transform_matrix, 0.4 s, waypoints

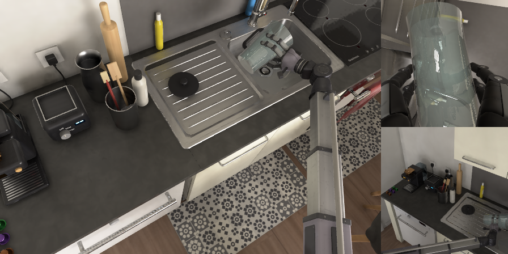R 297 -994 170, 85 -49 -21, 30 10 95, 104, tips 18 -65 146, 18 55 147, -18 63 148, -18 -64 147. Camera 471 -113 999, 5 -46 -89, -97 -24 7
matrix: 0.445 0.297 0.845 0.297 0.865 0.104 -0.491 -0.994 -0.234 0.949 -0.210 0.170; gripper: 0.104; thumb: 0.018 -0.065 0.146; index: 0.018 0.055 0.147; middle: -0.018 0.063 0.148; ring: -0.018 -0.064 0.147

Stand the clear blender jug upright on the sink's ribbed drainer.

matrix: 0.274 0.460 0.845 0.327 0.731 0.472 -0.494 -0.963 -0.626 0.752 -0.207 0.172; gripper: 0.089; thumb: 0.018 -0.031 0.147; index: 0.019 0.008 0.140; middle: -0.017 0.017 0.147; ring: -0.017 -0.013 0.144
